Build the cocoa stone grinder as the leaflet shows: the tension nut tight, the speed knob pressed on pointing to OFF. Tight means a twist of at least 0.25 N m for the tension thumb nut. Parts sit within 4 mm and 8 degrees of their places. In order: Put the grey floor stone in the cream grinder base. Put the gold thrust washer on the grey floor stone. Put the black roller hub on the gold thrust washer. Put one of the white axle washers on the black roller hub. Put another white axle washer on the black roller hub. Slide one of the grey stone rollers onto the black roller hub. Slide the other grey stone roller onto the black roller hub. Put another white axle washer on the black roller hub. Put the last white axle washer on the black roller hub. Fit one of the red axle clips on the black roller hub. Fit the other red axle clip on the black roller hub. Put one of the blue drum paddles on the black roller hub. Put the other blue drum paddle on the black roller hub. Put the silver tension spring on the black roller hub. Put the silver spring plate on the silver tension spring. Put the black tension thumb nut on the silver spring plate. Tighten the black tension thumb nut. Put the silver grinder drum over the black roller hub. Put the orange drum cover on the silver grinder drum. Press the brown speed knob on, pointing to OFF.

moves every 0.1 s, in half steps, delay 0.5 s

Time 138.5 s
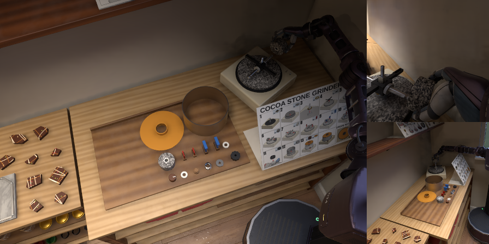C562 R590745472456588481433482572062t513502605i520576606m505576605r491536547l482535543e636710400

R488444455508500506500
R485444450508500506500e554422476
R483446453506500507500e540442477
R487452458506500509500e534454479
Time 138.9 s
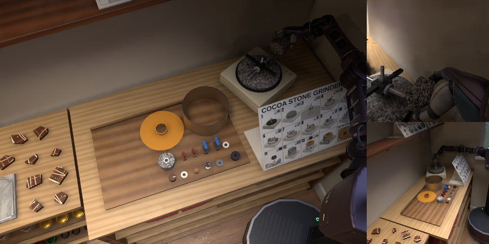C562 R590745472456588481433482572062t513502605i520576606m505576605r491536547l482535543e636709400

R493470475
R499486488
R499496496
hold
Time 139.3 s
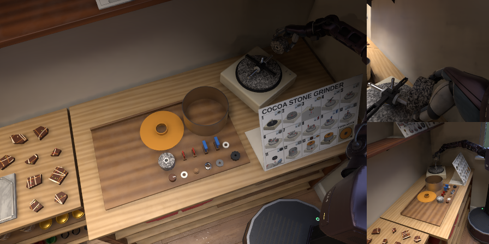C562 R587735465452586486434475570062t513502605i520576606m505576605r491536547l482535543e650695396

hold
hold
hold
R497498497
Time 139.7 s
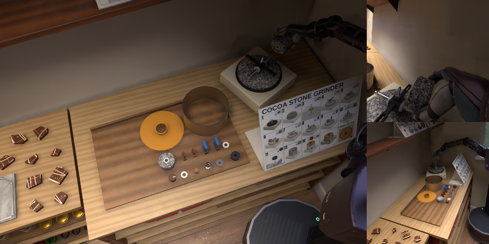C562 R586730461449585487435471570062t513502605i520576606m505576605r491536547l482535543e654688393

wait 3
R501496498
R508496498500502500500 B500500503
R518496499 B500500507
R529496501500504500500 B499500511
